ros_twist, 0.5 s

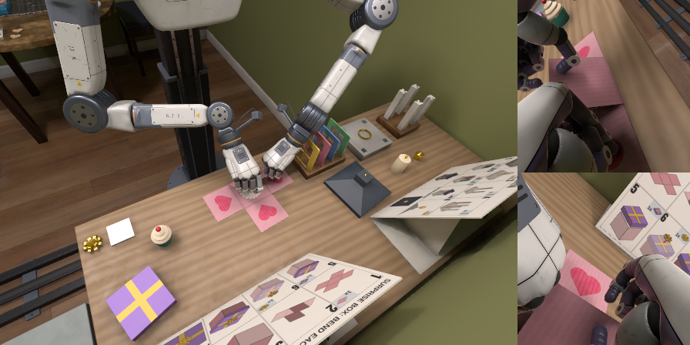R 446 -17 50, 18 1 -98, 98 4 18, 15, tips 17 25 107, 17 68 108, 6 43 74, -10 40 66, -21 39 60. L 405 88 12, 0 -1 -100, -11 99 -1, 0, tips 21 -44 81, 19 -40 120, 6 -44 74, -10 -40 66, -22 -39 60. Camera 796 -249 687, -48 36 -80, 50 86 8

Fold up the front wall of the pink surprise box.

right_twist: {linear: {x: -0.083, y: 0.001, z: 0.054}, angular: {x: 0.00, y: 0.08, z: 0.00}}
right_gripper: {position: 0.014}
right_thumb: {thumb_x: 0.000, thumb_y: 0.000, thumb_z: 0.000}
right_index: {index_x: 0.000, index_y: 0.000, index_z: 0.000}
right_middle: {middle_x: 0.000, middle_y: 0.000, middle_z: 0.000}
right_ring: {ring_x: 0.000, ring_y: 0.000, ring_z: 0.000}
right_little: {little_x: 0.000, little_y: 0.000, little_z: 0.000}
left_twist: {linear: {x: 0.000, y: 0.000, z: 0.000}, angular: {x: 0.00, y: 0.00, z: 0.00}}
left_gripper: {position: 0.000}
left_thumb: {thumb_x: 0.000, thumb_y: 0.000, thumb_z: 0.000}
left_index: {index_x: 0.001, index_y: 0.002, index_z: -0.001}
left_middle: {middle_x: 0.000, middle_y: 0.000, middle_z: 0.000}
left_ring: {ring_x: 0.000, ring_y: 0.000, ring_z: 0.000}
left_little: {little_x: 0.000, little_y: 0.000, little_z: 0.000}
